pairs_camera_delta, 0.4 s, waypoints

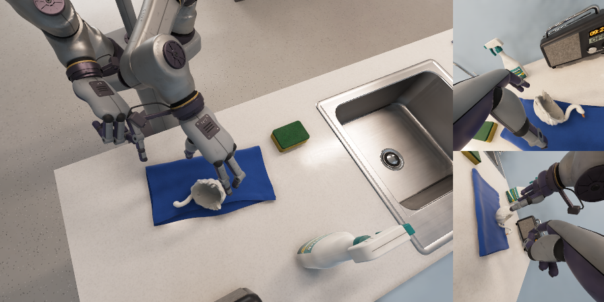R -244 -8 550, -13 88 46, 81 36 -46, 0, tips 36 86 104, 29 124 132, 5 28 83, -11 24 77. L -37 43 552, -4 55 84, -78 -54 32, 106, tips 17 13 135, 28 -115 137, 5 -115 138, -11 -30 88. Camera 647, 6 -41 -91

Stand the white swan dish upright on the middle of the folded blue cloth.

R: position x=+0 y=+0 z=+0 thumb thumb_x=+0 thumb_y=+0 thumb_z=+0 index index_x=+0 index_y=+0 index_z=+0 middle middle_x=+0 middle_y=+0 middle_z=+0 ring ring_x=+0 ring_y=+0 ring_z=+0 | L: position x=-3 y=+11 z=+2 rotation rx=-0.2 ry=-1.0 rz=-1.2 thumb thumb_x=+0 thumb_y=+0 thumb_z=+1 index index_x=+0 index_y=+0 index_z=+0 middle middle_x=+0 middle_y=+0 middle_z=+1 ring ring_x=+0 ring_y=+0 ring_z=-1
